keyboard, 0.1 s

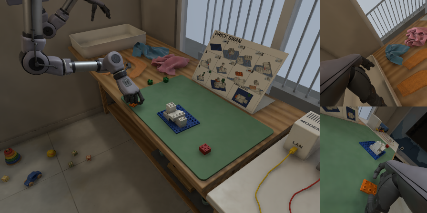R -136 609 849, 0 100 0, 72 0 -69, 27, tips 15 18 109, 24 75 110, 5 43 74, -11 40 66, -27 38 60. L -399 369 1490, 0 100 0, -82 0 -58, 96, tips 15 12 123, 26 -105 124, 5 -106 125, -16 -106 122, -40 -102 103. Base. Camera 631, -1 60 80, 100 1 0

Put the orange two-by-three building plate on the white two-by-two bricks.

R> f1
